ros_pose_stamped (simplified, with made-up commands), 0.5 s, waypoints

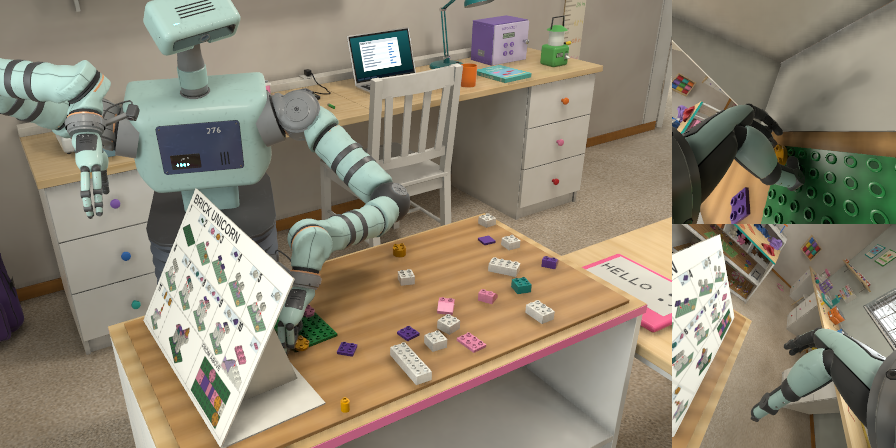R 516 -153 332, 3 0 -100, 100 0 3, 81, tips 13 -10 103, 18 89 104, 3 89 105. L 571 152 17, -2 -3 -100, -92 39 1, 23, tips 13 -15 91, 13 -64 92, 5 -36 63. Base. Camera 1622 111 797, -89 12 -45, 15 99 -4
right_pose: {position: {x: 0.5160, y: -0.1527, z: 0.3321}, orientation: {x: 0.708, y: 0.706, z: 0.010, w: 0.010}}
right_gripper: {position: 0.0806}
right_thumb: {thumb_x: 0.0126, thumb_y: -0.0103, thumb_z: 0.1033}
right_index: {index_x: 0.0178, index_y: 0.0890, index_z: 0.1043}
right_middle: {middle_x: 0.0034, middle_y: 0.0895, middle_z: 0.1053}
left_pose: {position: {x: 0.5706, y: 0.1521, z: 0.0165}, orientation: {x: 0.550, y: -0.835, z: 0.007, w: 0.019}}
left_gripper: {position: 0.0232}
left_thumb: {thumb_x: 0.0133, thumb_y: -0.0146, thumb_z: 0.0910}
left_index: {index_x: 0.0135, index_y: -0.0643, index_z: 0.0919}
left_middle: {middle_x: 0.0055, middle_y: -0.0364, middle_z: 0.0627}
base: {forward: 0.0000, left: 0.0000, turn_left: 0.000}

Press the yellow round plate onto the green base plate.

right_pose: {position: {x: 0.5161, y: -0.1527, z: 0.3320}, orientation: {x: 0.708, y: 0.706, z: 0.010, w: 0.010}}
right_thumb: {thumb_x: 0.0126, thumb_y: -0.0102, thumb_z: 0.1033}
left_pose: {position: {x: 0.5702, y: 0.1520, z: 0.0204}, orientation: {x: 0.550, y: -0.835, z: 0.007, w: 0.019}}
left_gripper: {position: 0.0289}
left_thumb: {thumb_x: 0.0129, thumb_y: -0.0109, thumb_z: 0.0910}
left_index: {index_x: 0.0132, index_y: -0.0679, index_z: 0.0918}
left_middle: {middle_x: 0.0055, middle_y: -0.0364, middle_z: 0.0628}
